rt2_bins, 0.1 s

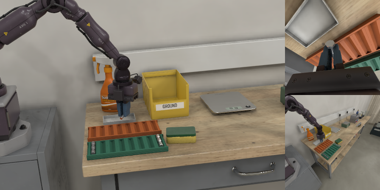R 448 22 59, -3 0 -100, 89 -45 -3, 8. Camera 397 -1307 547, 9 95 -31, 99 -11 -7

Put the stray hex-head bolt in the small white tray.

0 127 133 128 127 129 105 255
